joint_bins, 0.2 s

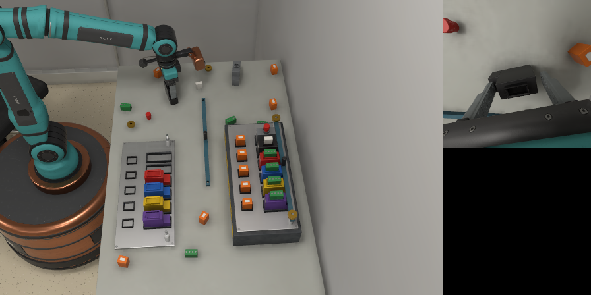R joints 0 -6 116 0 70 -10, 574 1 46, 0 -1 -100, -17 98 -1, 80. Camera 549 -1245 1338, 10 58 -81, 98 -17 0

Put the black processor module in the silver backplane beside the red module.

128 128 128 128 128 128 94
